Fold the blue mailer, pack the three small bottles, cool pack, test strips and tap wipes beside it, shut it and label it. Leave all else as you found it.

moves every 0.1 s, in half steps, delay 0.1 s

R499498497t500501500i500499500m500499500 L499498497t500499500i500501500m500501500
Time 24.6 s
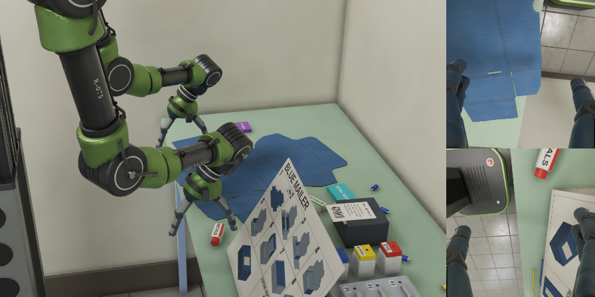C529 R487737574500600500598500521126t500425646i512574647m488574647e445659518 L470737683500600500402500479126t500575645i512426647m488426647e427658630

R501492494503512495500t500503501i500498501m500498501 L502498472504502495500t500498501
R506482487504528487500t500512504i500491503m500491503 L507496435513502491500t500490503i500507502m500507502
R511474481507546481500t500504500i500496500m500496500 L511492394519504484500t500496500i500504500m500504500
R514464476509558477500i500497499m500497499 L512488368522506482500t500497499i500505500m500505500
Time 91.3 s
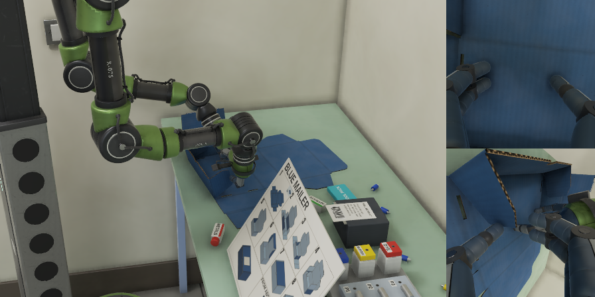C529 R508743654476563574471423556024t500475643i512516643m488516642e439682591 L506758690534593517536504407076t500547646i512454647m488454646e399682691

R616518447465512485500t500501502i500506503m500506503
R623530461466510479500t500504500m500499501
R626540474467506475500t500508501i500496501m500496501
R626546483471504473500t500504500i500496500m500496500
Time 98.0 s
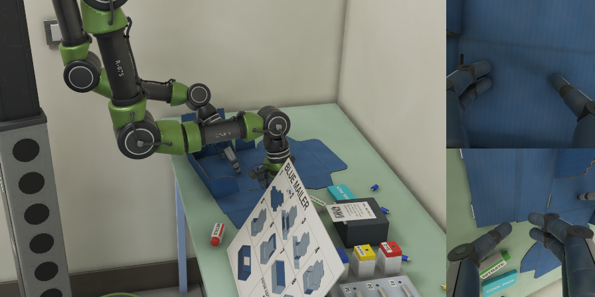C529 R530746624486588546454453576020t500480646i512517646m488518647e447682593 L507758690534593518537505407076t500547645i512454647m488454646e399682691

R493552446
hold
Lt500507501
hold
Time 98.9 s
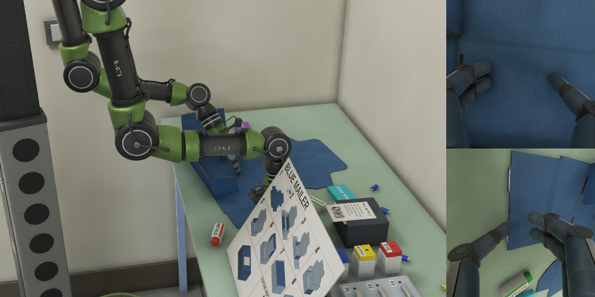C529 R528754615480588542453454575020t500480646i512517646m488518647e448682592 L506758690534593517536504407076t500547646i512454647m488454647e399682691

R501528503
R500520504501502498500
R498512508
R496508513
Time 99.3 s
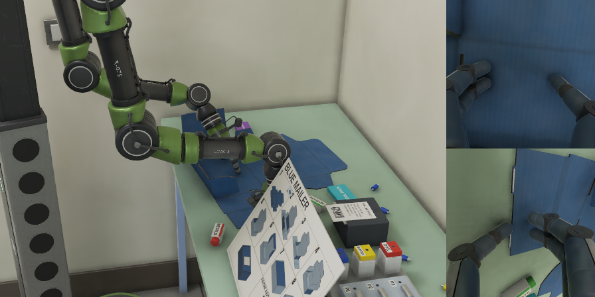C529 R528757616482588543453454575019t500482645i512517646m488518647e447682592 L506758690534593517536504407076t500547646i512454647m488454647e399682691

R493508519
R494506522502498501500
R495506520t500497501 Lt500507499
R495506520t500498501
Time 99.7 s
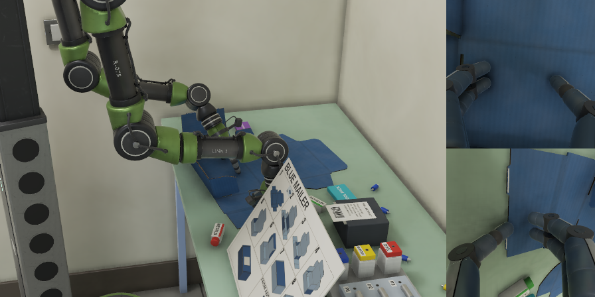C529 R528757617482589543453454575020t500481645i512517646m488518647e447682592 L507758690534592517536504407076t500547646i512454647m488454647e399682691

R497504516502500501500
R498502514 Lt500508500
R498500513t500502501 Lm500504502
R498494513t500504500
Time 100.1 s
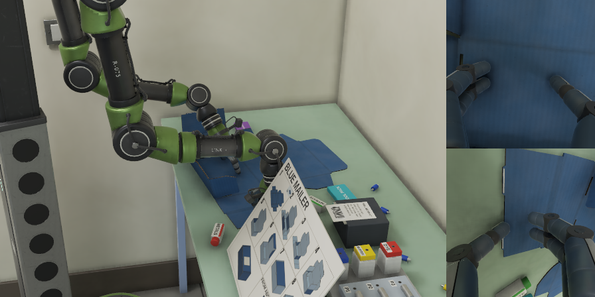C529 R527756618483589542453455575024t500477646i512517646m488518647e446682592 L507758689534592518537505407076t500546645i512454647m488453646e399682691

R501488512 Lt500509501
R501482512t500508499 Lm500504502
R500476513t500510498
R499472515t500512497 Lm500504502
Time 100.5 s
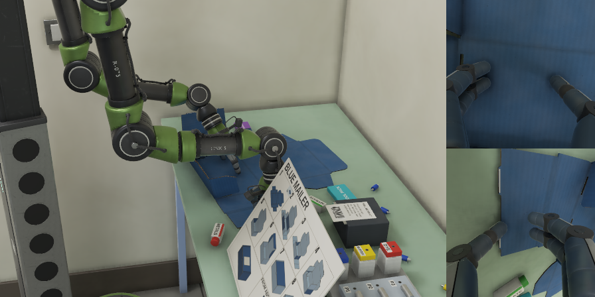C529 R527754619482589543453454575027t500473648i512517646m488518647e445682592 L507758690534592518537505407076t500547645i512454647m488453647e399682691

R498470517t500513497
R497468521t500515496
R494466526t500516496
R492464531t500516495 Lt500509500m500505501
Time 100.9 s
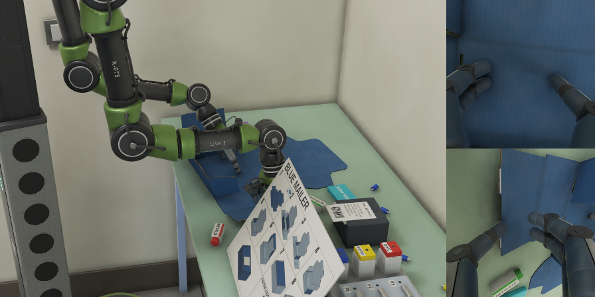C529 R527749620483589542453455576026t500475647i512517646m488518647e444682592 L507758690534592518537505407076t500547646i512454647m488453647e399682691

R490466535t500516495
R487476540t500515495
R486492542501500503500t500511497 Lt500510500
R482504547t500505499 Lt500509500
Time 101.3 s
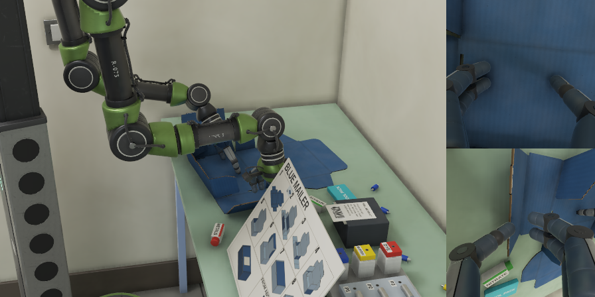C529 R525742624483589543452455575012t500489642i512517646m488518647e443682592 L507758690534592518537504407076t500547645i512454647m488454646e399682691

R479510559501498503500t500499501
R475518566503498504500t500494503 Lm500504502
R472524567504496506500t500489506
R476528555t500484507
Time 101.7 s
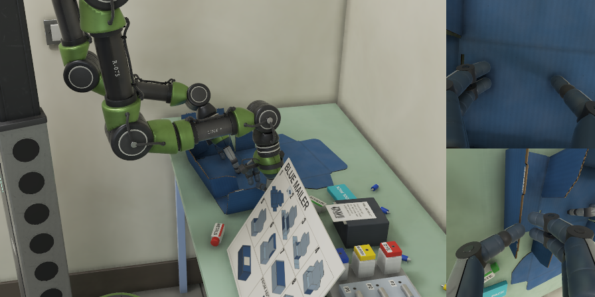C529 R523742633483589543452454575003t500498638i512517646m488518647e443682593 L506758690534592518537504407076t500548645i512454647m488455646e399682691

R485526537t500481508
R498512513500500500500t500488504 Lm500503502
R509508486499502497500t500492502 Lt500507500
R514508467498506495500
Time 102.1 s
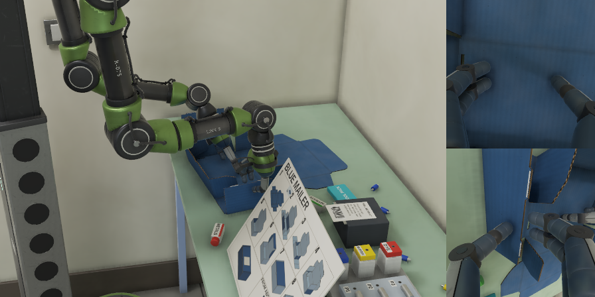C529 R520745638481588543452453574023t500478647i512517646m488518647e443682593 L506758690534592518537504407076t500548645i512454647m488455646e399682691

R517510459497510492500t500498500
R518514458499516488500t500506498i500499500m500498500
R518522458502522483500t500511496i500497499m500496498
R517526464502526481500t500511497m500496499
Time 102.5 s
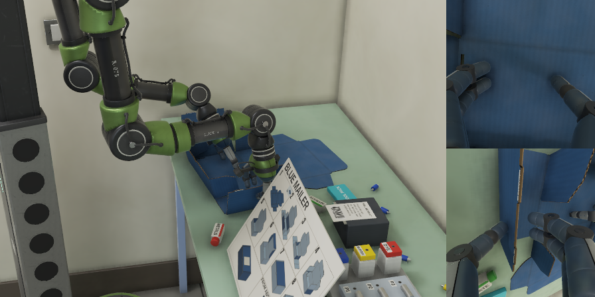C529 R522747632488589544454456577022t500478646i512517646m488517647e440682592 L507758690534593518537504407076t500548645i512454647m488454646e399682691

R512524475502524481500t500508498i500497499m500496499
R509516486502518483500t500505498i500497499 Lt500507501m500503503
Rt500505498i500496499m500496499
Rt500505498i500495499m500496499
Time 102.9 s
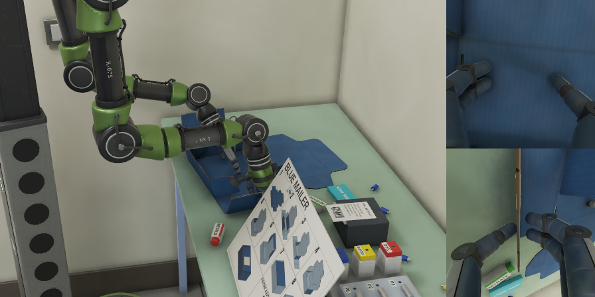C529 R524750628502589545460459582008t500488643i512514645m488513645e435682590 L507758690534592518537504407076t500547646i512454647m488454647e399682691

Rm500496499 Lt500507500
Rt500504499i500496499m500496499 Lm500502502
Rt500505499i500496499m500496499
Rt500505499i500496499m500496499 Lm500502501
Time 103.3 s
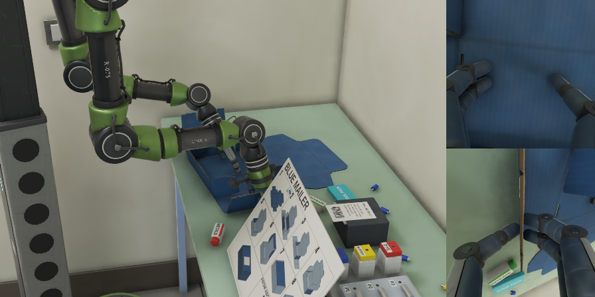C529 R524750628504589545460460583001t500491642i512510644m488509644e434682590 L507758690534592518537505407076t500547646i512454647m488454647e399682691

Rt500506498i500494499m500496499 Lt500507500
Rt500507497i500493498m500495498
Rt500508497i500492498m500494498
Rt500509496i500492497m500493498
Rt500510495i500491496m500493497
Rt500511495i500490496m500492497
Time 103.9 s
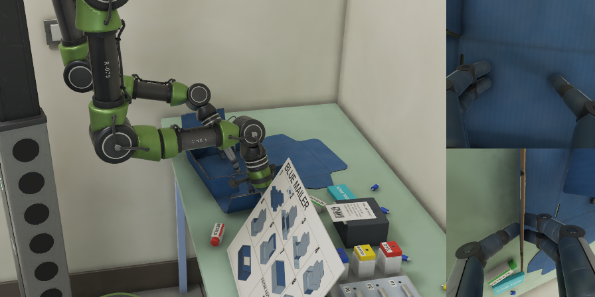C529 R524750628504589545460460583000t500493642i512509645m488507645e434682590 L507758690534592518537504407076t500547646i512454647m488454647e399682691

R503498504496500500500t500512494i500489495m500491496
R501490507492502498500t500513494 Lt500507499
R500482509490502497500i500488495m500490496
R498472513488504497500t500514493m500490495
R497462516484504497500t500515493i500487494m500488495
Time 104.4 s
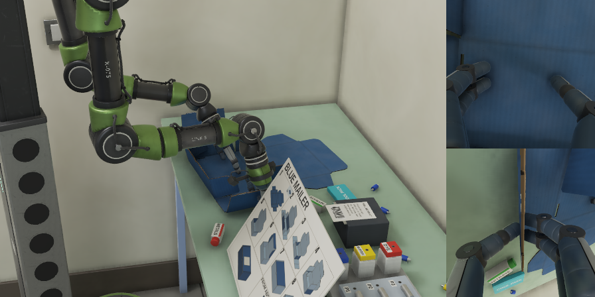C529 R524748628506591542461463584000t500493642i512509645m488507645e434682589 L507758690533592518537505407076t500548645i512454647m488454646e399682691

R496454522480504495500
R491448533478504494500t500516491i500485493m500487494 Lt500506501
R487444545477504493500t500517491m500485493
R484444557475506492500t500518490i500484492
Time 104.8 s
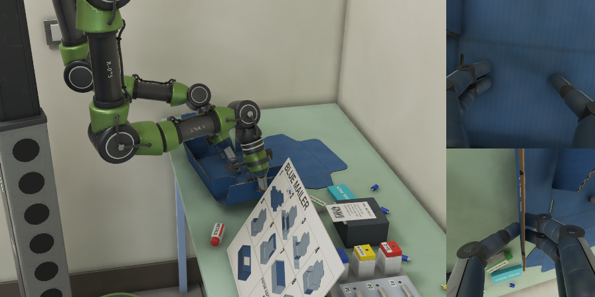C529 R523741632509594532462474589000t500494643i512508645m488508645e435682590 L507758690533593518537505407076t500547645i512454647m488454646e399682691

R480446566473506492500i500484492m500484492
R476454573474506490500t500519489i500483492m500483491
R474462578474506490500
R473474580476504491500 Lt500506501
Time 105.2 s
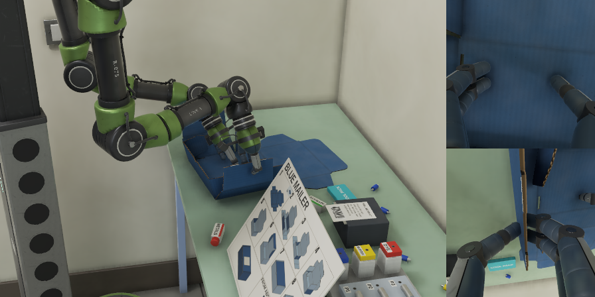C529 R519733642515597517464489593000t500494643i512508645m488508645e440682593 L507758690534593518537505407076t500547645i512454647m488454646e399682691

R474484576479502492500
R480492561487500494500
R488498543t500515492i500488494m500486493
R500498509502500501500t500505498i500496498m500495498
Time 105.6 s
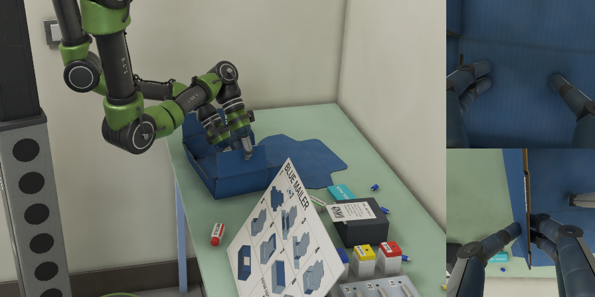C529 R515730653521598506465502594000t500494642i512507645m488508645e444682599 L507758690534593517537504407076t500547646i512454647m488454646e399682691

R513498477506500505500t500499500i500501500m500501500
R526498441513504506500t500498500i500502500m500501500
R533500418519508507500t500500499i500499500m500499500
R537502405524514505500t500499499i500501499m500500499
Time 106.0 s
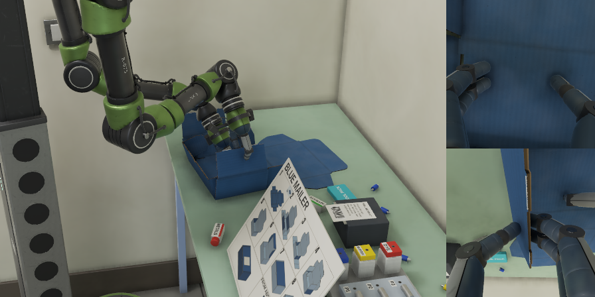C529 R517730649519598510465497594002t500491643i512509646m488511646e442682596 L507758690534593517537504407076t500547646i512454647m488454646e399682691

R538502403526520501500t500493501i500507500m500506500
R534490410528526498500t500480502i500517500m500518499
R531478422529534494500t500475502i500522501m500522500
R529468445536542490500t500482502i500517501m500517501 Lt500506500
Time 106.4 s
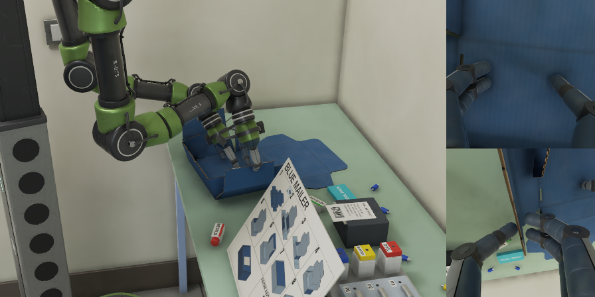C529 R522729634519595522476482596023t500479644i512519646m488520646e436682590 L507758690534592517537504407076t500547646i512454647m488454646e399682691

R526466468540550490500t500497501i500504501m500503501
R524470496544558492500t500498501i500504501m500503501 Lm500503502
R524472516547564494500t500499500i500502500m500501500
R525476532550570497500
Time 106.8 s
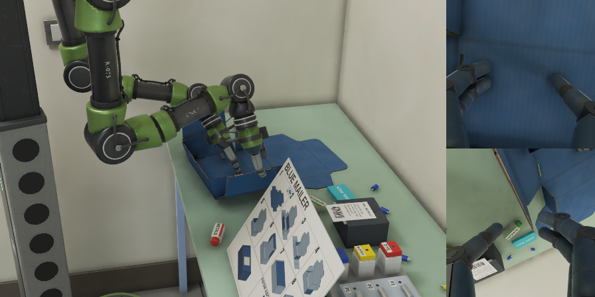C529 R526723629533587536501461592045t500469646i512530647m488531647e432682588 L507758690534592518537504407076t500547646i512454647m488454646e399682691

R524482543550574502500
R525488550548576505500
R525496554546580511500
R526504557543584516500
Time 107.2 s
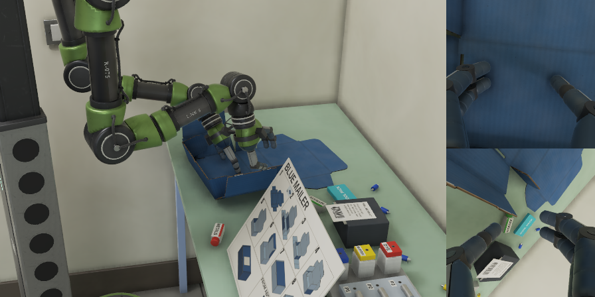C529 R530720636549577542536439570048t500467645i512532646m488532647e433682589 L507758690534592518537504407076t500547645i512454647m488454646e399682691

R526514557541586522500t500501500i500499500m500499500
R527524555536590526500
R529530551532592531500
R529534550529594536500
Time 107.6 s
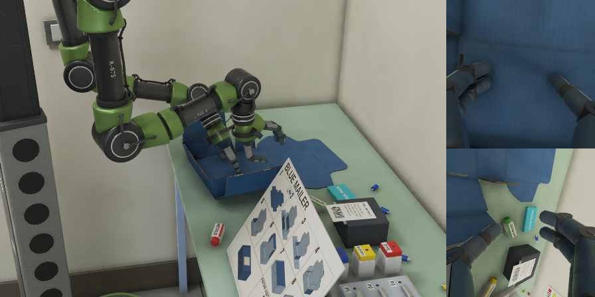C529 R534722644559574532568433530047t500467645i512532646m488531647e440682592 L507758690534592518537504407076t500547645i512454647m488454646e399682691

R530538548527594542500t500501500m500499500
R531538546522596546500
R532538544519596549500
R531536542517596552500
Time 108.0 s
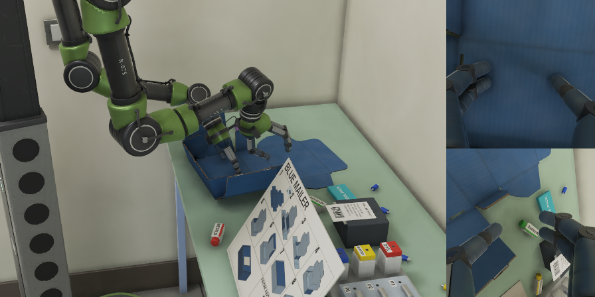C529 R538728651553584513584450480046t500468645i512531646m488531647e452681599 L507758690534592518537504407076t500547645i512454647m488454646e399682691

R530536539515596556500
R531534537514596558500i500499500
R530532534511596561500
R527528531511594561500
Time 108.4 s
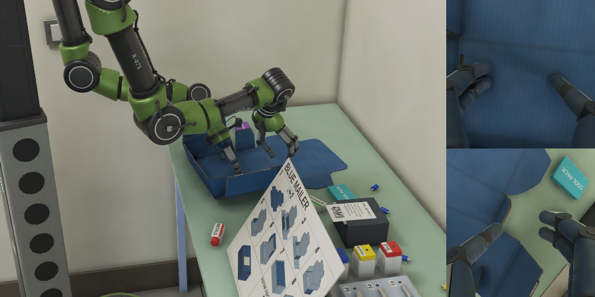C529 R542734657528596498571478433045t500468645i512531646m488531647e466676606 L507758690534593518537504407076t500547645i512454647m488454646e399682691

R525522527509588560500
R518514518508562544500
R511508510504534524500
R505504504502514510500
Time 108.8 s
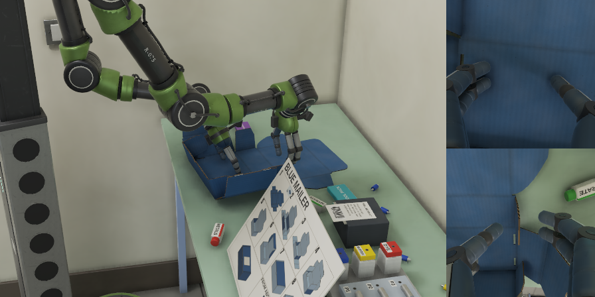C529 R544737661497600497539498408045t500468645i512531646m488531647e477671610 L507758690534593518537504407076t500547645i512454647m488454646e399682691

Lt500505500
R502502501
hold
R479500492503492495500t500497500i500503500m500503500
